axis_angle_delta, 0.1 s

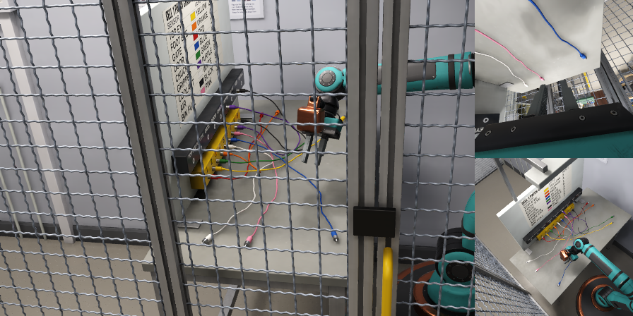R 423 245 152, -4 66 -75, -100 -7 -1, 27. Camera -253 1452 901, 54 -70 -47, -82 -57 -9

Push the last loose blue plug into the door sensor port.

position: -5.3 4.3 -3.5; rotation: 0.00 0.04 1.00 13.5
